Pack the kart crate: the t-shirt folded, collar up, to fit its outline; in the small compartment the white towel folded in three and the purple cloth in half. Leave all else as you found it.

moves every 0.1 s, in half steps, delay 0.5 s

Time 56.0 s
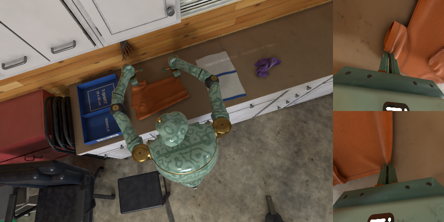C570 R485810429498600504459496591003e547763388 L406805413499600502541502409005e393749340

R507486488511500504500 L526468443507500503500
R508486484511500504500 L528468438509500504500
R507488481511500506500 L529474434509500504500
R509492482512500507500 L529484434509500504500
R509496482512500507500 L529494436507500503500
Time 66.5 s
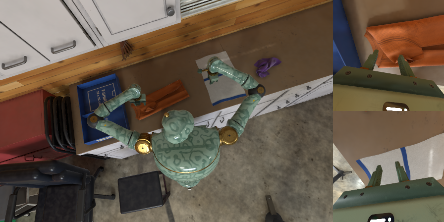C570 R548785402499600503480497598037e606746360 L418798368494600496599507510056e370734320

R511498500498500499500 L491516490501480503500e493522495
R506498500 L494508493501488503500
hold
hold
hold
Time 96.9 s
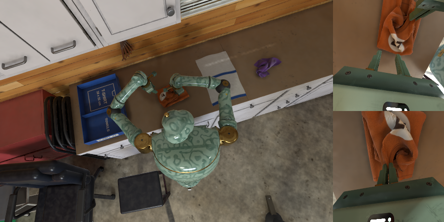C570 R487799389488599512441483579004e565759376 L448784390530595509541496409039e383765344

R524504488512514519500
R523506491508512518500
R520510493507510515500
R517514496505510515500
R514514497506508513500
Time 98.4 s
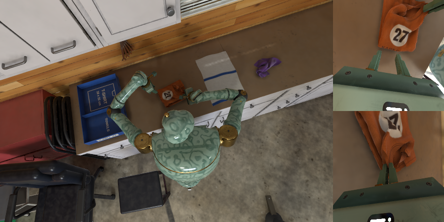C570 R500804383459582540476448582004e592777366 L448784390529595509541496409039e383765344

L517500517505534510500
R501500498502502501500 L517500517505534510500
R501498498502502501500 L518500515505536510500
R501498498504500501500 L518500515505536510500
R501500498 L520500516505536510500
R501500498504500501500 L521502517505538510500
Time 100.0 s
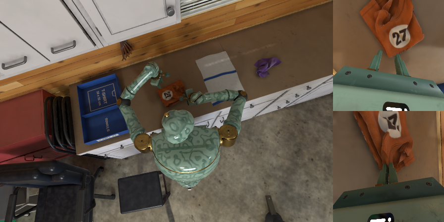C570 R500804383458579545478443579004e592779365 L460785400513599500463505407036e402760359

R501500498504502501500 L529508502499538502500e529496513
R501500498504502501500 L527508502499538502500e526496510
R501500498504500501500 L528508500501538503500
R501500498504500501500 L528510500501538503500
R501500498 L530512501499536502500
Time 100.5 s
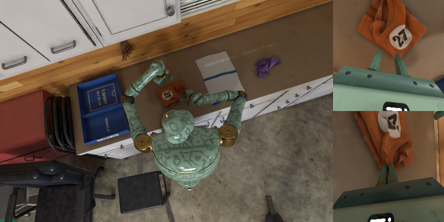C570 R500804383458577548479441578004e592780365 L467787402509600497432504426036e410758362

R501500498504502501500 L530514501499536502497e528502506
L530514499500534500497
R501498498504500500500 L529512498500534500500
R501500498 L529516498499534502500e529508507
R501500498502500501500 L529516498499532502500e528500506
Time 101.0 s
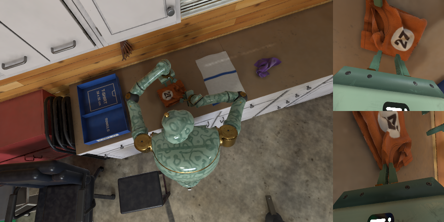C570 R500805383458575550480438576004e592781365 L474790402506600494411502454036e418759365

R501500498502502501500 L529514498497530501500
R501498498504502501500 L527512495498530499500
L527514495498530499500
R501500498502500501500 L525514497500526500500
L516510497499516502500
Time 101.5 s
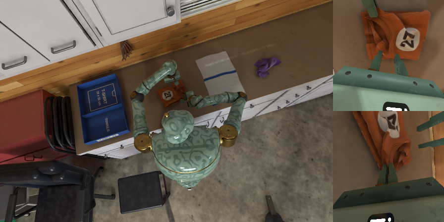C570 R500805383458574552481436575004e592782364 L482794402502600492401501483033e425760366

hold
R498498499
hold
hold
hold
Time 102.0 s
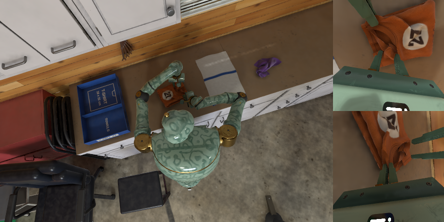C570 R500805382458573554482435573004e592782364 L489798402499599490400500509033e432763367

L499508497
L499520497
L499530497
L499532497
L499530497
L499526497501500498493
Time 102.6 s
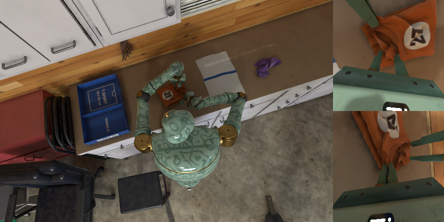C570 R500805382458573554482435573004e592782364 L489798402499599490400500510033e432763367

L499516497
hold
L500500500500500500497
L500500500500500500490
L500500500500500500490
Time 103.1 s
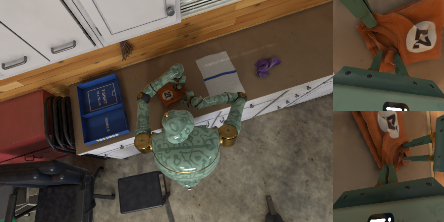C570 R500805382458573554482435573004e592782364 L488806401499599489400500510033e432769366

hold
hold
L501498498500500500493
L501500498500500500493
L501500498500500500495
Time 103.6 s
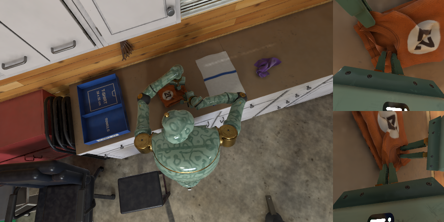C570 R500805382458573554482434573004e592782364 L488807401500599490400501509013e432770366

hold
hold
hold
hold
hold
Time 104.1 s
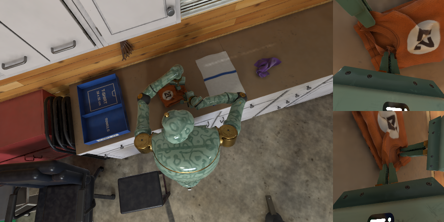C570 R500805382458573554482435573004e592782364 L488807401500599489400501509004e432771366

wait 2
L497492501501494503500
L496484505505488504500
R501500498498500499500 L495480507506484507500
L495480507505482508500
R500500500 L496480511505480508500
R498500499498500499500 L495482513507478509500
R498502499 L494488515507476511500
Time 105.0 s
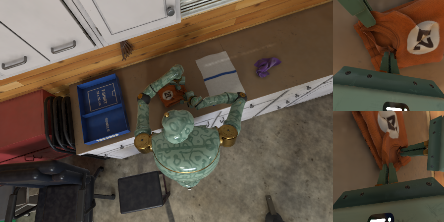C570 R500805382458573554482435573004e592782364 L488806402499600491400499505002e431769366

R498502499499498497500 L494492517508474514500
L494496521507472515500
R501500498498500499500 L493498525509472516500
R500500500498500499500 L493498525509472516500
R500500500498500499500 L495498526508474518500
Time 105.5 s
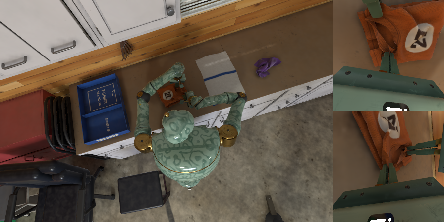C570 R500805382458574553481436574004e592782364 L487802404493600495401492489002e432763367

R498500499498500499500 L495498524509476516500
R501500498496500499500 L497500520509478516500
R499500497 L496504516510480514500
L499508513510484512500
R501502498498500499500 L502512511511486511500
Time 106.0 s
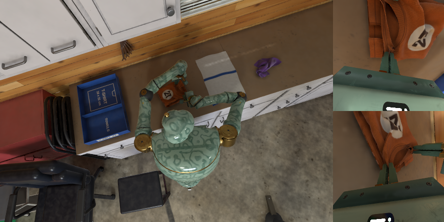C570 R500806383459575552480437575004e592782365 L485802411478598497410479462002e441756368

L501512509511488511500
R501500498498498499500 L501512509509490510500
R499500497 L502512507508492507500
hold
hold
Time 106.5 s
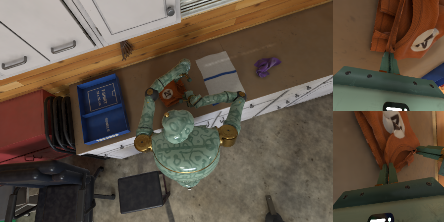C570 R499806383459576550480439576005e591781365 L485803415467594500421472446002e450755367

R501498498
hold
hold
R503500499 L502502501499500504500
R503502499502502501500 L504504501498500506500
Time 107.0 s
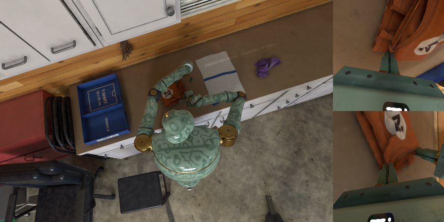C570 R499807383459577549479439577005e591781365 L485806417462593502426471440002e453756366

R505502498 L506504502500500506500
R507502498504500501500 L506504502500500506500
R507502498504500501500 L504504501497500507500
R505502498 L504504501
hold
L500500500501500503500
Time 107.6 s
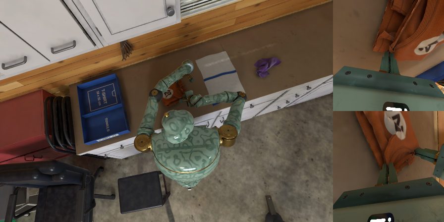C570 R500807383459576550480439576005e592782365 L486807417460592501426469440002e457757366

hold
hold
R501498498500500500504 L499498502500500500510
L499498502500500500506
R501498498500500500509 L500498500501500498503
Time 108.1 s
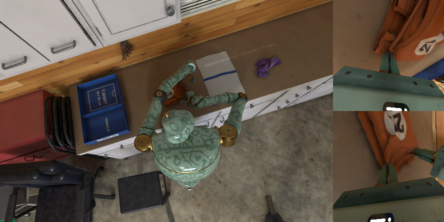C570 R501807383459575552480437575005e593783364 L487808417457590499428465441002e462758364

R501498498 L503496499
R501496498500500500505 L500496500500500500506
R501494496 L503494499
R504492495500500500504 L504492500500500500504
R505488493498500499500 L508486501501500496500
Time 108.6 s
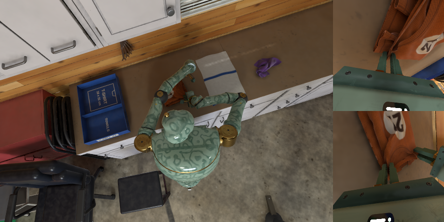C570 R501807383459575552480437575015e593783364 L487808417456590499428464441009e463758364

R506484489496500499504 L509484504501500496503
R509478488495498496500 L507480503504500495500
R513476488491498495500 L504476500505500491500
R514470490487496489500 L499468497507496488500
R514464490480494484505 L496464494506494483505
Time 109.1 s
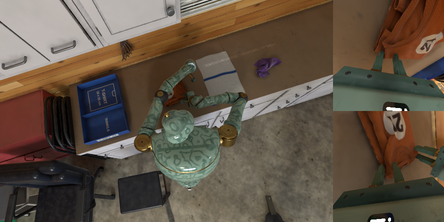C570 R502806382459575551480437575024e594781364 L487806418457590499428465441026e464757363

R519460494477496481500 L495460490508490479500
R522458498477498481503 L492458488509488478503
R526456504477498481500 L484456481509482478500
R529454509475498480500 L476454472506478479503
R531454514475500480500 L468456466506472479500
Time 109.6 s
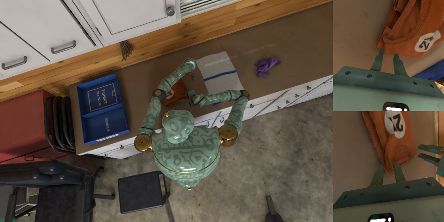C570 R505800380462581544475445580033e594771367 L489800418464593502426473438034e456753365

R530456516479500483500 L464458465506470479500
R522470510485500488500 L473472475504480484500
R509486504493500495503 L490486488
R502498501 L501498496498498499500
hold
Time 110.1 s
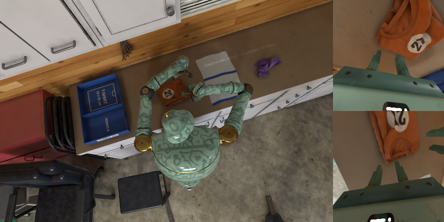C570 R511789381476594525466468588036e594754368 L485789413481598506433492426040e436745367

hold
L498498499
hold
hold
hold
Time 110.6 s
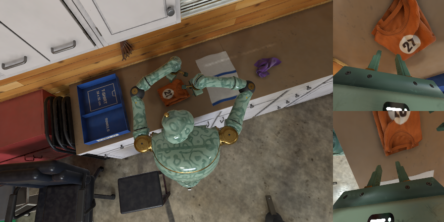C570 R515784383482597516464478591039e594749368 L481784409489599507442499419040e428743366

L491498490501488498500
L480500484502476494500
L474500479502470494500
L474500479502470494500
L478498479502468494500
L478498479502468494500
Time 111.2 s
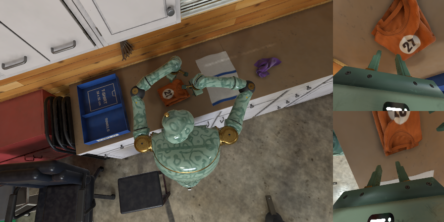C570 R515784383482597517464478591039e594749368 L481784409489599507442499418040e427743366

L475498480501468496500
L477498481500466496500
L480500480500466494500
L480500480502466494503
L480500480501466496500
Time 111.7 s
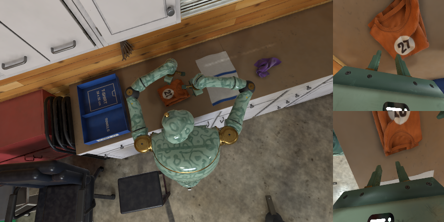C570 R515784383482597516464478591039e594749368 L475784404492600506467504406040e417740363

L482498480500464496500
L484498481500464494500
L484498481500464494500
L484498481500464496500
L486500482500464496500
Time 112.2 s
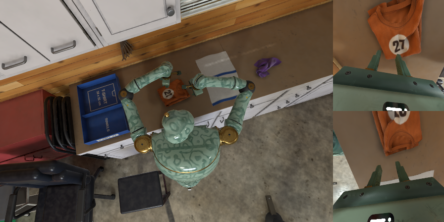C570 R515784383482597516464478591039e594749368 L469784399495600506497506400043e409737359

L487504482500464494500
L486504482500462494500
L486504480498462495500
L488506481498462495500
L490508481498462493500
